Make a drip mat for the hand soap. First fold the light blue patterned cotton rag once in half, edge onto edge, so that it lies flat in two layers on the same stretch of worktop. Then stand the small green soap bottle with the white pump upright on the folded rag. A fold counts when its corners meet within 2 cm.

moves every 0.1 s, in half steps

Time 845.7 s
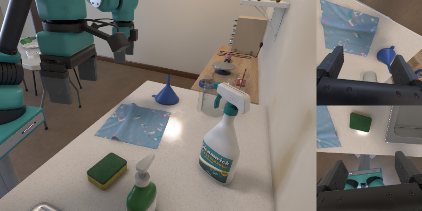C530 R459546342500600500485500401094 L469560437500600500515500599094

R500500500500500500494 L500500500500500500494
R499504510500492500500 L498504502500508500500
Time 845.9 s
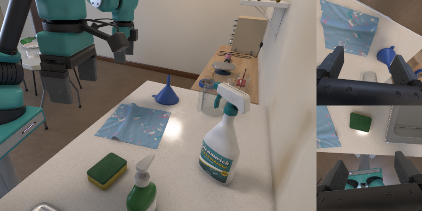C530 R459546342500600500485500401089 L469561437500600500516500599089

R495510524500482500490 L493512505500520500490
R492516539500474500500 L491522509500530500500
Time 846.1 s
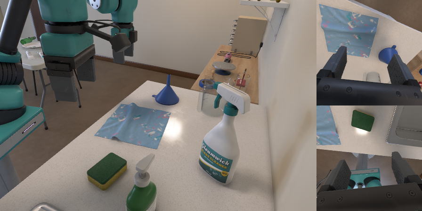C530 R458548346500600500494500400083 L468562438500600500525501597083

R488524551500470500494 L489528511500536500494
R487528559500466500500 L487532511500538500500
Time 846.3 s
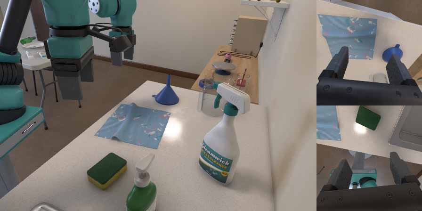C530 R457550352500600500506500400077 L467566439500600500538501592077

R485532559500466500494 L487534511500536500494
R487534559500466500500 L489536509500536500500
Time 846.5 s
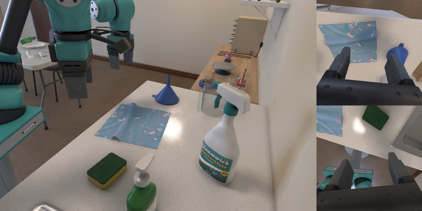C530 R456554358500600500519500402071 L466570440500600499551501586071

R488536557500466500494 L491536507500538500494
R488540555500468500500 L491536507500538500500
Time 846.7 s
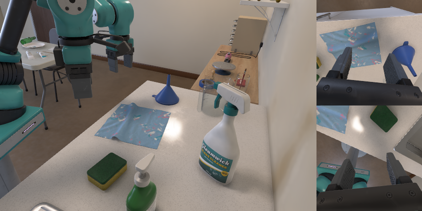C530 R454558364500600500531500405065 L465574441500600500563501578065

R488542553502468500495 L491536507500538500494
R488544551502466500500 L493536505500538500500
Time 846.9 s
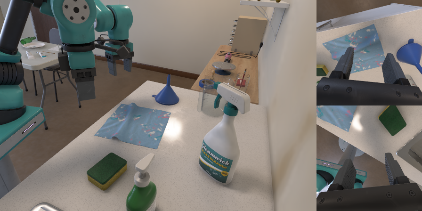C530 R453562369500600500540500408060 L464576441500600500571501570059

R489546549500466500494 L493536505500538500494
R491548547500466500500 L493538505500536500500
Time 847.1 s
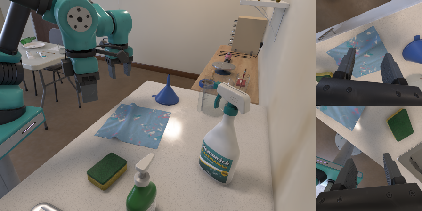C530 R452568376500600500554500416054 L463581442500600500582501557053

R491550545500468500494 L495538506500536500494
R491554541500468500500 L496538504500538500500
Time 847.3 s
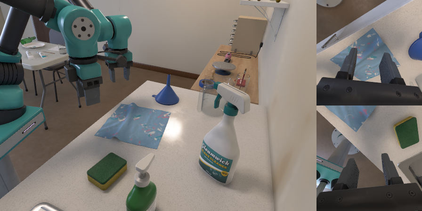C530 R451574380500600500564500423048 L463586443500600500590501544047

R490554539500466500494 L496536504500538500494
R490558537500466500500 L496538502500536500500
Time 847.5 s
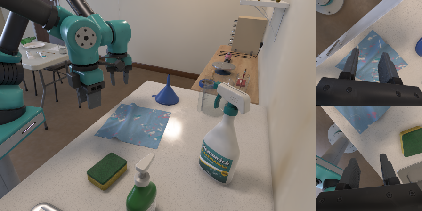C530 R450580385500600500574500433042 L462590443499600500595501531041

R492558533502468500495 L498536502500536500494
R495562530502468500500 L498538502500538500500
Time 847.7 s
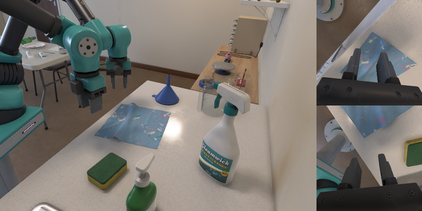C530 R449585387500600500580500440037 L462593443499600500598501521035

R495562526500466500500 L498538502500538500500
R496560522500466500500 L498536502500536500500
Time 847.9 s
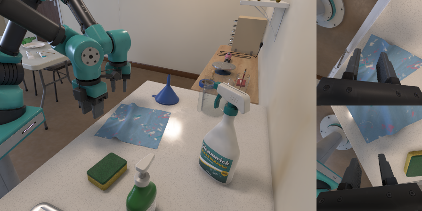C530 R449594391499600500588501453037 L462598443499600500600501503035

R494556515500468500500 L498532502500536498500
R497548510500470500500 L500526500500536498500
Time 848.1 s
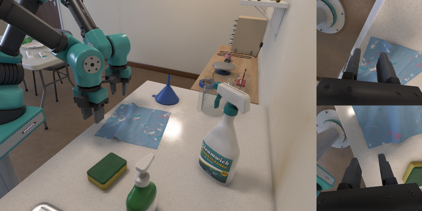C530 R448600392499600500593501464037 L461602443500600500599500489035

R499538506500472500500 L500520500500532500500
R500522502500480500500 L500514500500522500500
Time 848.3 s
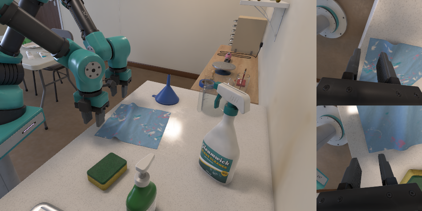C530 R448603393499600500596501472037 L461603443500600500598500480035

hold
R500500500 L500500500500502500500
